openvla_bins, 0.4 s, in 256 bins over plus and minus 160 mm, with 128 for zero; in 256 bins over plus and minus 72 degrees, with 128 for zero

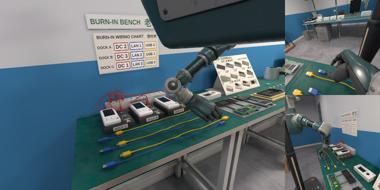R 312 85 572, 69 55 48, 41 25 -88, 12, tips 15 28 125, 15 67 125, 6 43 74, -10 40 66, -22 39 60. Base. Camera 345, -7 -95 -31

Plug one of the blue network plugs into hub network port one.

137 138 135 128 128 127 30 128 128 128 128 128 128 128 128 128 128 128 128 128 128 128 128 128 128
